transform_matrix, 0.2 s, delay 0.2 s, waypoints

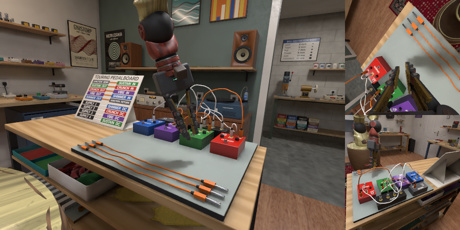R 545 24 114, 27 -24 -93, -74 56 -36, 18. Camera 120 -207 253, 81 55 -20, 57 -82 4
matrix: -0.608 -0.745 0.275 0.545 -0.794 0.560 -0.237 0.024 0.023 -0.362 -0.932 0.114; gripper: 0.018

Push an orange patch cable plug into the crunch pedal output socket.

matrix: -0.288 -0.950 0.119 0.511 -0.954 0.274 -0.124 -0.005 0.085 -0.149 -0.985 0.099
